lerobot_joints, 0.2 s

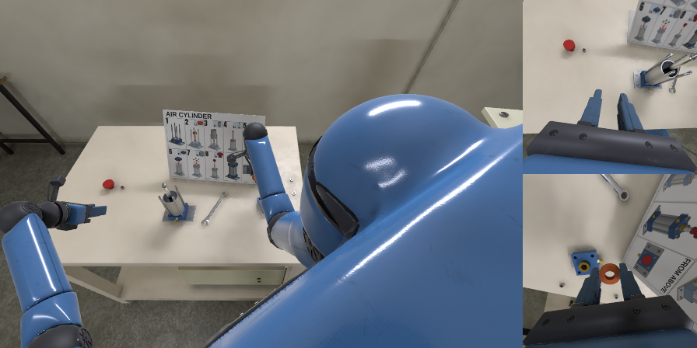R joints 32 20 88 0 -106 79, 480 -471 128, 1 -1 -100, 93 -37 1, 35. L joints -10 40 60 26 -77 132, 722 10 207, 31 -48 -82, -84 -54 0, 30. Torso joints 843. Base. Head -48 52. Camera 81 -56 877, 41 -46 -79, -74 -67 0
{"right_j1.pos": 32.4, "right_j2.pos": 19.6, "right_j3.pos": 87.7, "right_j4.pos": -0.3, "right_j5.pos": -106.4, "right_j6.pos": 79.0, "right_grip.pos": 37, "left_j1.pos": -9.8, "left_j2.pos": 40.2, "left_j3.pos": 60.4, "left_j4.pos": 25.6, "left_j5.pos": -76.8, "left_j6.pos": 132.1, "left_grip.pos": 32, "t1.pos": 842.6, "forward.pos": 0.0, "left.pos": 0.0, "turn_left.pos": 0.0, "pan.pos": -48.1, "tilt.pos": 52.0}

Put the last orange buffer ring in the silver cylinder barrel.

{"right_j1.pos": 25.3, "right_j2.pos": 21.5, "right_j3.pos": 89.2, "right_j4.pos": 0.2, "right_j5.pos": -109.6, "right_j6.pos": 77.7, "right_grip.pos": 0, "left_j1.pos": -9.8, "left_j2.pos": 40.1, "left_j3.pos": 60.6, "left_j4.pos": 25.7, "left_j5.pos": -76.9, "left_j6.pos": 132.1, "left_grip.pos": 32, "t1.pos": 842.6, "forward.pos": 0.1, "left.pos": 0.1, "turn_left.pos": 0.0, "pan.pos": -48.0, "tilt.pos": 52.0}
